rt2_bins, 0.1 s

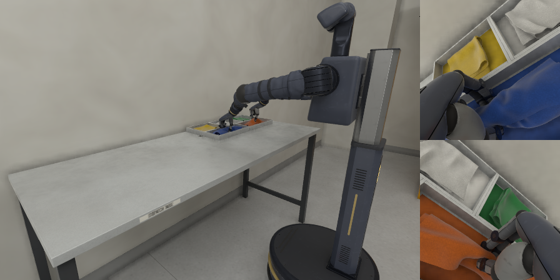R 654 -382 848, 0 0 -100, 100 -7 0, 0, tips 18 34 125, 26 48 125, 5 47 125, -10 43 56, -22 42 51. L 677 -57 821, 0 1 -100, -100 -1 0, 26, tips 15 -26 124, 24 -68 125, 6 -68 125, -10 -41 66, -22 -39 60. Base. Camera -198 1178 1211, 61 -74 -29, -77 -64 0

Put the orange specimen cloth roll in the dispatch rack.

0 128 128 128 128 128 128 255 127 120 131 130 134 130 129 135 131 128 128 130 128 128 129 128 128 128 128 128 128 140 128 135 128 128 123 128 128 123 128 128 128 128 128 128 128 128 128 128
